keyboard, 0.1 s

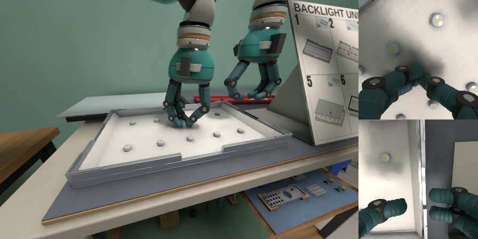R 172 88 294, 1 100 -1, 97 -1 25, 24, tips 0 -21 129, 12 20 130, -12 20 130. L 16 126 255, -6 100 -1, 94 5 -35, 0, tips 0 8 145, 12 0 145, -12 -14 147. Base. Head -14 26. Camera 979, 0 44 90, 100 0 0

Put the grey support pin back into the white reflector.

R> x1 L> z5 thumb 0 2 0 index 0 -2 0 middle 0 -2 0
